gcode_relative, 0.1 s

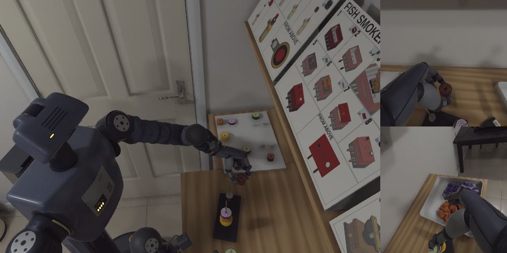R 540 -147 1177, 57 51 -64, 44 -85 -28, 96, tips 15 -12 123, 21 106 124, 4 106 125, -13 107 122, -28 104 102. L 536 200 1117, 36 -45 -82, -78 -63 0, 13, tips 15 -27 124, 15 -66 125, 7 -45 63, -10 -43 56, -22 -42 51. Base. Camera 594 -372 1967, -25 65 -72, 96 28 -8

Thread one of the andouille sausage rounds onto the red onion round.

T2 G91 G1 X-10.6 Y-17.5 Z-3.9 A0.1 B0.0 C-3.1 S0.0
